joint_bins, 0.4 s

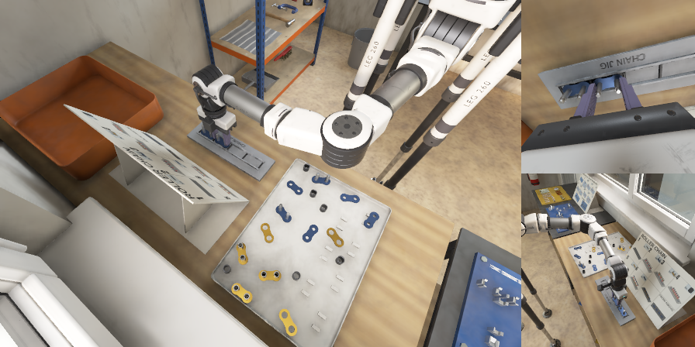R joints 5 80 95 90 99 86 84, 586 -425 841, -1 0 -100, -1 100 0, 41. Torso joints 680. Base. Camera 928 -23 1473, -42 -30 -86, -58 81 0

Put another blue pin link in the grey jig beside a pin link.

128 128 128 128 128 128 128 117 128 128 128 128
